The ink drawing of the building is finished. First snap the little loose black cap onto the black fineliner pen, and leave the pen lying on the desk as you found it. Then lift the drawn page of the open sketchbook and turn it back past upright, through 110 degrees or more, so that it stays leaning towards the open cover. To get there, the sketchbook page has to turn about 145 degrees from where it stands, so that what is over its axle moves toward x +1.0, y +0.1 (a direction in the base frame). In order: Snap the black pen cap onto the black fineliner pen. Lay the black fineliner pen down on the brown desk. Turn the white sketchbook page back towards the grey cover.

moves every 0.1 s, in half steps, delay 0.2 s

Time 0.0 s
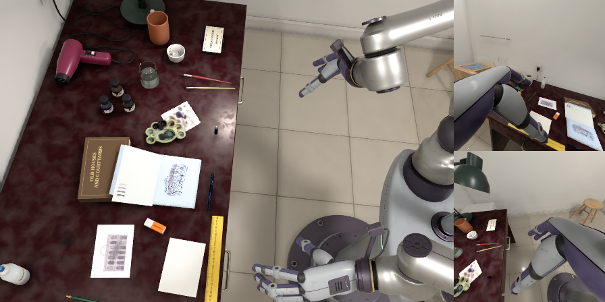C563 R567694406445583510548522585106t516488636i528615637m506616638r482616634 L541701296443566549578525557106t517512636i528385637m505384638r482384634

hold
Lm500501500
Lm500519500r501510502
Lm500542495r504541499
Lm500564476r506569479
Li500501500m500559461r505568459
Lr503541464
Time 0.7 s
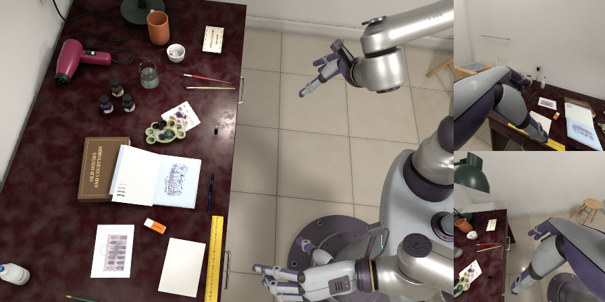C563 R567694406445583510548522585106t516488636i528615637m505616638r482616634 L541701296443566549578525557095t517512636i528385637m506415636r485411636

Lm500513482
Lr500505490
Lr500503492
Rm500498500 Lr500502493
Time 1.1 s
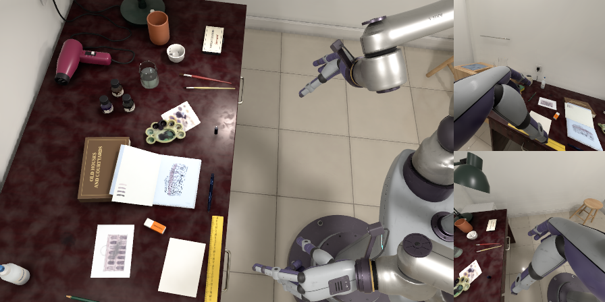C563 R567694406445583510548522585106t516488636i528615637m506616638r482616634 L541701296443566549578525557071t517512636i528386637m506463600r489467597

Rm500480500r501490502
Rm500458495r504459498
Rm500436476r506431479
Rm500442461r505432459
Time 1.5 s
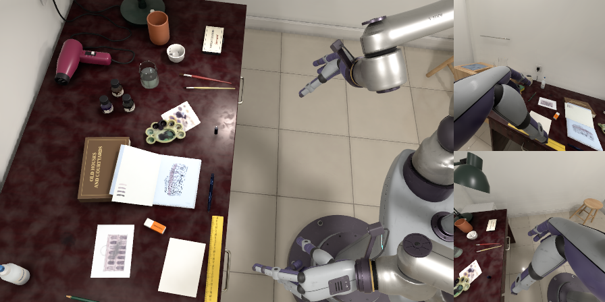C563 R567694406445583510548522585105t516488636i528615637m506604638r483609635 L541701296443566549578525557071t517512636i528386637m505463599r489469589

Rr503460464
Rr501484475
Rr500495488
Ri500499500r500497492 Li500501500
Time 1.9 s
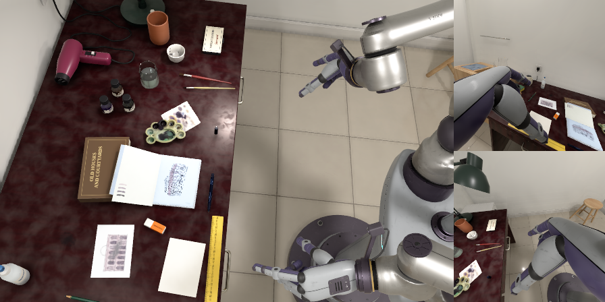C563 R567694406445583510548522585072t517488636i528615637m505538601r489535598 L541701296443566549578525557071t517512636i528386637m506463599r489469589

R493508505502490496500t500506501i499494501 L482506520503500498500t500494501i499509501
R484522512502478489500t500511501i499488501 L455516551508502494500t500489501i499515501
R475532517501468484500t500512501i499486501 L439524573513502494500t500488501i499514501
R477534516503466483500t500512500i499489500 L438526575514502492500t500488500i499512500
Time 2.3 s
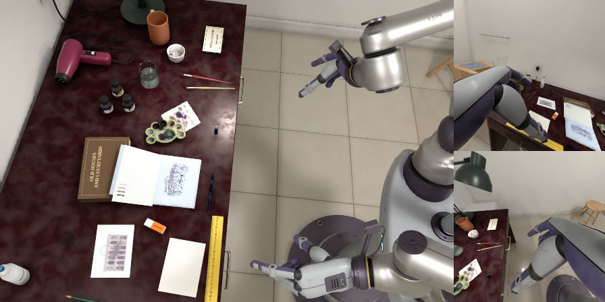C563 R566696407446584508544520587066t517491637i528611638m505537599r489531588 L538702299444566550579523557065t517509636i528392638m505463599r489469589

R478532518504466485500t500510498i499490496 L443530579513504494500t500488500i499511500
R478532518504464485500t500510493i499490490 L446534582513504494500t500489500i499510500
R483532517505466487500t500511484i499488480 L452536581511502492500t500488500i499511500
R483532517505466487500t500513482i499488480 L454542584511502492500t500489500i499512500
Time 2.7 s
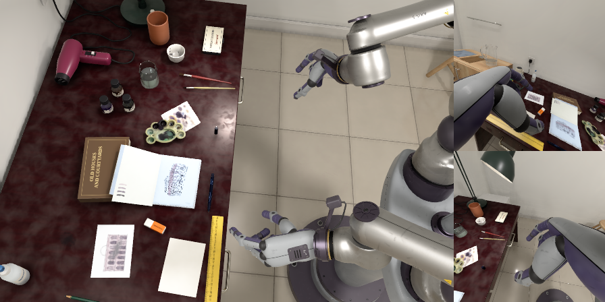C563 R561703410456590497523514596043t517507636i527595637m506537599r489531588 L525708316449564558581513557041t517493637i526408638m506463599r489469589

R485532518505464487500t500511485i499489486 L458544586511502495500t500490500i499512500
R487532519507464485500t500510491i499490494 L464546584509502496500t500491500i500506500
R489530520508466487500t500510495i499491498 L470548582508502494500t500491500i500505500
R489532520508466487500t500504498 L472552586510502493500t500499500i499506499m500501499r500500499
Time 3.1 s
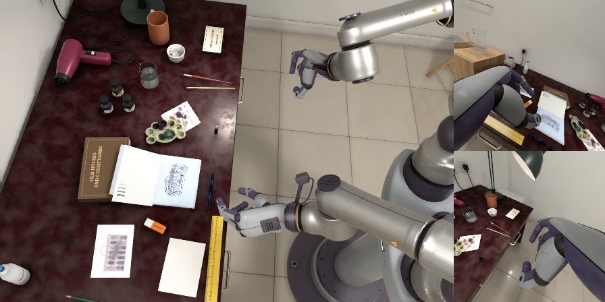C563 R558710414468594491498509600019t517522617i526579615m505537599r489531588 L516717335454562564583504556021t517480637i525423639m506463599r489469589

R492532520506466488500t500504499i500496500 L478554587510502493500t501491498i499515496m500502496r500501496
R492530520506466488500t500499500i500499500 L481556584508502494500t500497500i500500499m500500499r500501500
R493530522508466487500t500502499i500497499m500499498r500499498 L486558584508502494500t500493499i500503499m500500499r500500499
R493530522508466487500i500499500m500499500r500500501 L490560583508502494500t499501501i500493502m500499502r500499502
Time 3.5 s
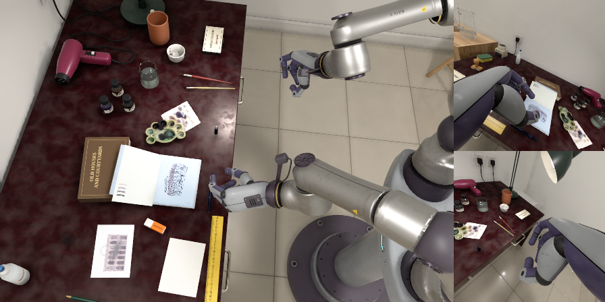C563 R557717418480597490473505596008t517529613i525571614m505537599r489531588 L510728353458560568584496555007t517472636i524433636m506464597r489470586

R496530522509466489500i500498499m500500499r500499500 L495562579508502494500
R499530523509464489500t500501500i500501500m500500501r500500501 L498564580507504495500
R499530523510464490500 L501566578505504494500i500498500
R499528523510466490500i500501501 L505566577505502494500i500499500
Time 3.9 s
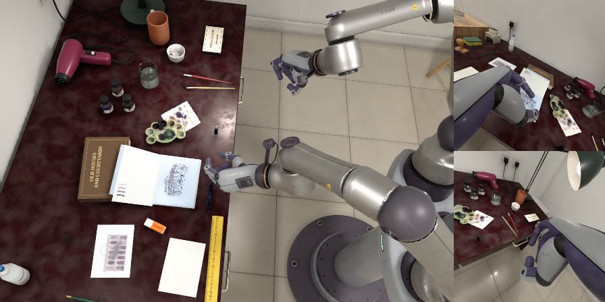C563 R556724423492599493449502586006t517531612i525570613m506536598r489530588 L508742372462558572584489553009t516471637i524427638m505464598r489469588

R499520516507476493500 L511568575507502495500
R500510507 L514572576508502494500
R500502500500498500500 L518572571507502495500
L521572568505502494500
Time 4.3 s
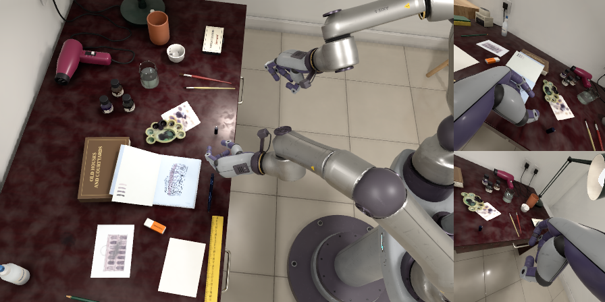C563 R556729427500600498432501574006t517531613i525571614m506536599r489530588 L510757389466556576585483550011t516472637i524426638m506463598r489469588

L519554551
L508524521
hold
hold
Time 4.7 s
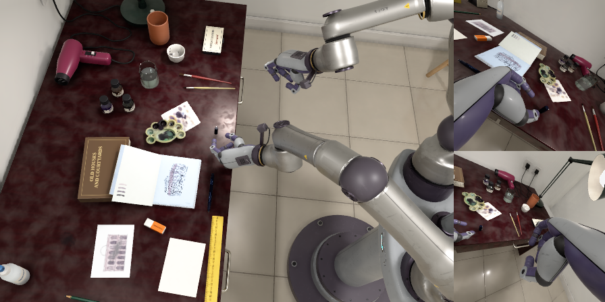C563 R556729427500600498432501573006t517531613i525571614m505536599r489530588 L514769401469555578584479549011t516472637i524426638m505463598r489469588

hold
hold
L494510516
L489520532
L488522535
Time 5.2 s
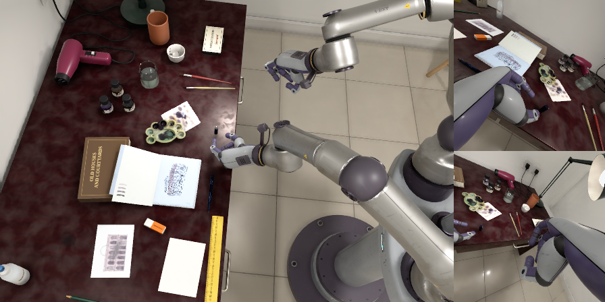C563 R556729427500600498432501573006t517531613i525571614m505536599r489530588 L514770401469555578584479549011t516472637i524426638m505463598r489469588

L489518532
L490512527
L491508521
L493504515
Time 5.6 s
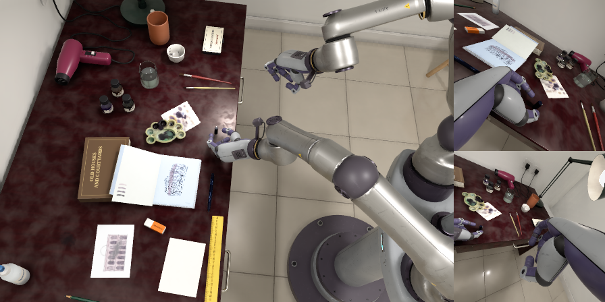C563 R556729427500600498432501573006t517531613i525571614m505536599r489530588 L511774409469555578584479549011t516472637i524426638m505463598r489469588

L496504512
hold
hold
L500502500
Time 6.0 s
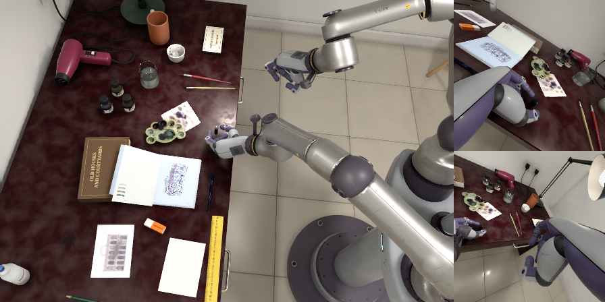C563 R556729427500600498432501573006t517531613i525571614m506536599r489530588 L510775412469555578584479549011t516472637i524426638m506463598r489469588

Lr500501500
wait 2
Lt500494500i499505500
L500500500
Lt500494500i499505500
Lt500494500i499505500
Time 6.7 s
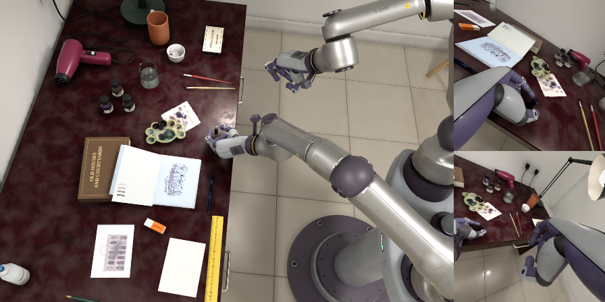C563 R556729427500600498432501573006t517531613i525571614m506536599r489530588 L510775412469555578585479549007t516469637i524429638m506463598r489470588

Lt500495500i500505500r500499500
Lt500494500i500505500
Lt500494499i500505500
Lt500494499i500505500
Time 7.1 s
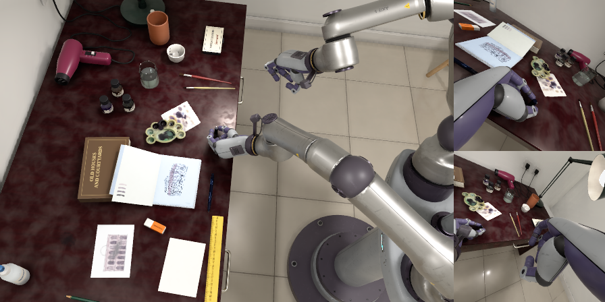C563 R556729427500600498432501573006t517531613i525571614m505536599r489530588 L510775412469555578585479549000t517463637i524435638m505463599r489470588

Lt500497499i500501500
Lt500493498i500505498m500502498r500501498
Lt500491497i499507497m500502495r500502495
Lt500493498i500505498
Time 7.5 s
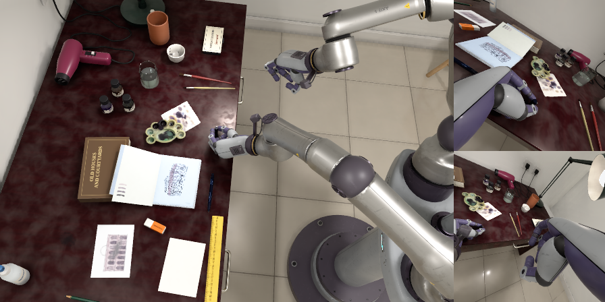C563 R556729427500600498432501573006t517531613i525571614m505536599r489530588 L510775412469555578585479549000t517462637i523437639m505463599r489469588

Lt500492498i500505498m500502495r500501495
Lm500502495r500501495
Lt500494499i500504499m500502495r500501495
Lm500502495r500500496
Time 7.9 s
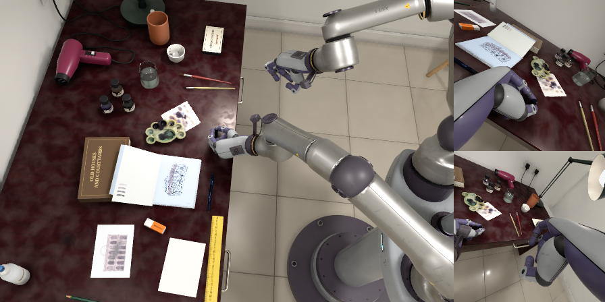C563 R556729427500600498432501573006t517531613i525571614m506536599r489530588 L510775412469555578585479549000t517461637i523438638m505464596r489471582

Lm500502495
Lm500502495
hold
hold
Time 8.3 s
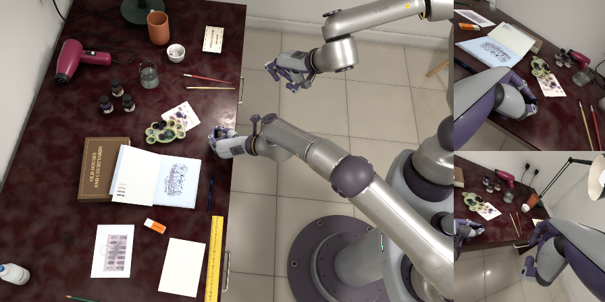C563 R556729427500600498432501573006t517531613i525571614m506536599r489530588 L510775412469555578585479549000t517461637i523438638m505465593r489471577

Lm500502496r500500501
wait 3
L501464492t500494498i500506498
L501430480502500499500m500501496r500500499
L499428457504502499500t500493498i500507498m500501495r500500498
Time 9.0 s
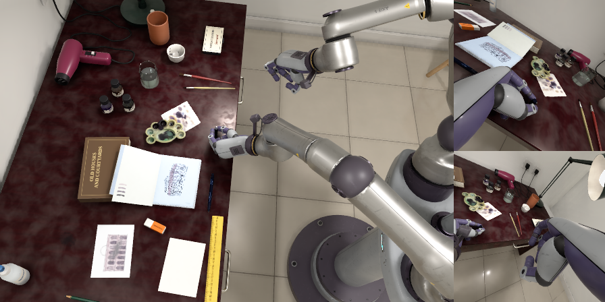C563 R556729427500600498432501573006t517531613i525571614m506536599r489530588 L510775412469555578584478549000t517460637i523438638m506466591r489471578

R495500496500498500500 L499450432505502497500
R464502474500492500500 L497462409507500495500i500506498m500501495r500500498
R431508451500486500500 L495470396509500496500
R418512436502484499500 L496474390509502496500
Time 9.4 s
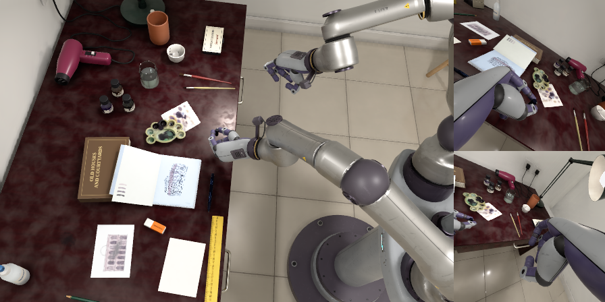C563 R555729427500600498431501573006t517531613i525571614m506536599r489530588 L510760401470552580584476548000t517460637i523438638m505466589r489471576

R419514430501484502500 L497474392509502496500t500492498i499508497m500501496r500500498
R422516428501482502500 L496476390509500496500t501493498i500506497m500501495r500500497
R428520429500482500500 L496476393509500496500m500501497r500500498
R433524422500484500500 L496476393509500496500i500505498r500500501
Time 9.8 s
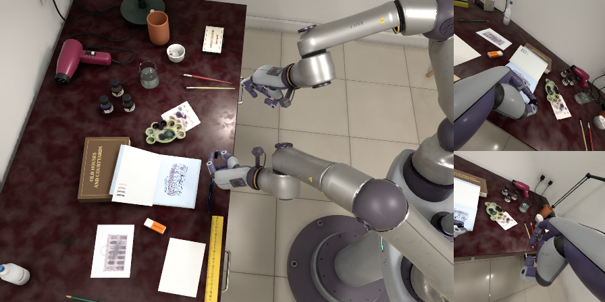C563 R538732412500600499423501564006t517531613i525571614m505536599r489530588 L509754377472547584584470545000t516460637i523438638m505467586r489471574

R436528420501484502500 L496476390509500496500t501494498m500501500
R441532419501484502500 L496474390509500496500
R444538420500484503500 L496474390511502495500
R448544419500484503500 L496474390511502495500
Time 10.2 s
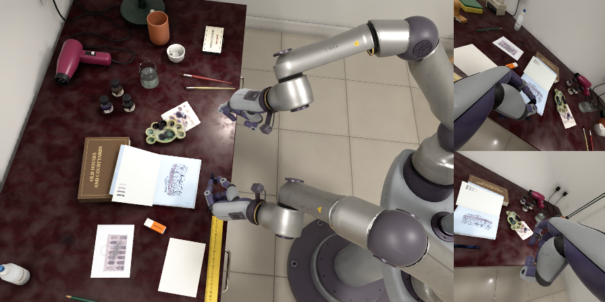C563 R523737396501600500415501553006t517531613i525571614m505536599r489530588 L509749353474542587583464542000t517460637i523438638m505467585r489471574

R453548420501486502500 L496474393509500496500
R459556421501488502500 L497476395510500498500
R463564423501488502500 L497476392510502498500
R469572431500488503500 L496474390510502498500i500507498
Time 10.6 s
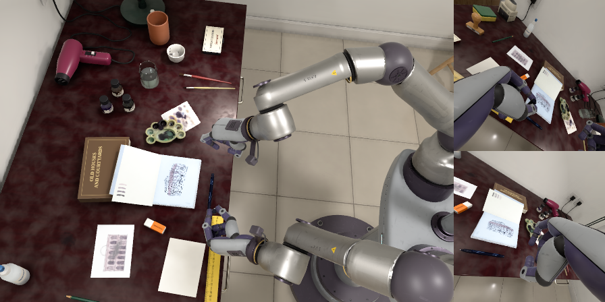C563 R512747378501600500410500544006t517531613i525571614m506536599r489530588 L508743330476536590582458539000t517460637i523438638m505467585r489471574

R475580440498490501500 L495476399509502496500i500506498
R483590451500492500500 L497486436i500507498
R490588465 Lt501492498i500508497m500500498r500500499
R495558482498498501500 L500498500t501493499i500506498m500500497r500500498
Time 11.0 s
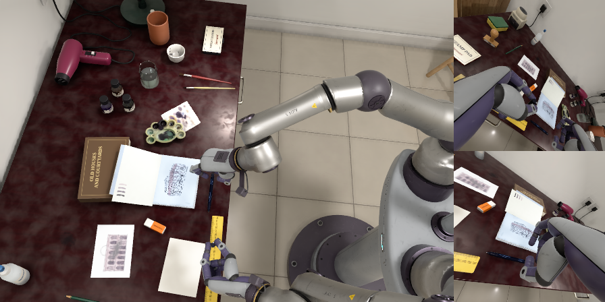C563 R506764364501600500407500536006t517531613i525571614m506536599r489530588 L507738307477531593581453535000t517460637i523438638m505467585r489471574

Lt501494499m500500498r500500499
R500500500 Lm500500499
Lm500500501r500500501
hold
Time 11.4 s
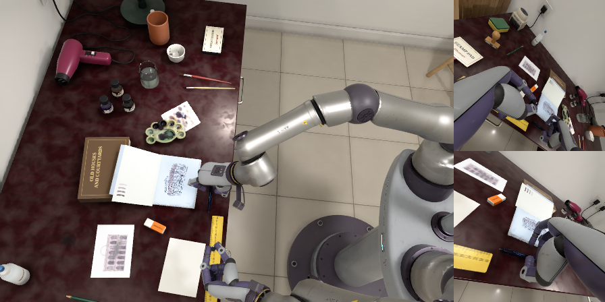C563 R505774360500600500406500535006t517531613i525571614m506536599r489530588 L507737307478530593581453535000t516461637i523438638m505467584r489471573

hold
R501512504
R501524509
R501530509
R502528506
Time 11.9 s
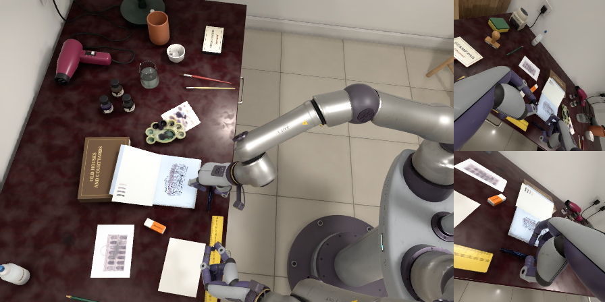C563 R505775360500600500406500535006t517531613i525571614m506536599r489530588 L507737307478530593581454535000t517461637i523438638m505467585r489471574

R501522504
R500512503
R501510502
R500510500
